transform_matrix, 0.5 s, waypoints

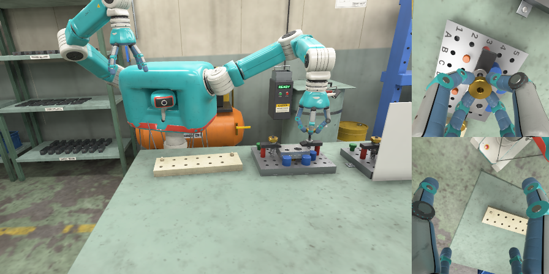R 352 40 320, 0 0 -100, 0 100 0, 126, tips 0 -73 123, 72 0 123, 0 72 123, -72 0 123. L 248 642 117, 0 0 -100, 3 100 0, 24, tips 0 19 123, 19 0 123, 0 -18 123, -18 0 123. Base. Camera 1062 601 395, -87 -35 -36, -36 93 -4
right matrix: -1.000 0.000 -0.001 0.352 0.000 1.000 0.000 0.040 0.001 0.000 -1.000 0.320; gripper: 0.126; thumb: 0.000 -0.073 0.123; index: 0.072 0.000 0.123; middle: 0.000 0.072 0.123; ring: -0.072 0.000 0.123
left matrix: -0.999 0.033 -0.001 0.248 0.033 0.999 -0.002 0.642 0.001 -0.002 -1.000 0.117; gripper: 0.024; thumb: 0.000 0.019 0.123; index: 0.019 0.000 0.123; middle: 0.000 -0.018 0.123; ring: -0.018 0.000 0.123
base: 0.000 0.000 0.000

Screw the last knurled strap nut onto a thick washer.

left matrix: -0.999 0.034 0.000 0.248 0.034 0.999 -0.001 0.642 0.000 -0.001 -1.000 0.111; gripper: 0.009; thumb: 0.000 0.009 0.118; index: 0.004 0.001 0.116; middle: 0.001 -0.004 0.117; ring: -0.005 0.001 0.117
